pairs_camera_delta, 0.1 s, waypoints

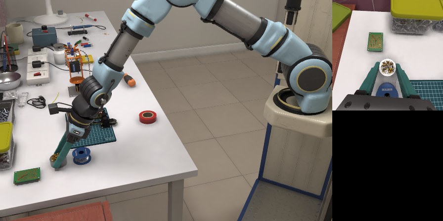R -320 140 1063, -52 79 33, -22 -50 84, 45. Camera 685, 0 -86 -51

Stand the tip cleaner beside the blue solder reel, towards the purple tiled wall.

position x=+1 y=+1 z=+1 rotation rx=+0.4 ry=+0.6 rz=-0.3 grip=+23
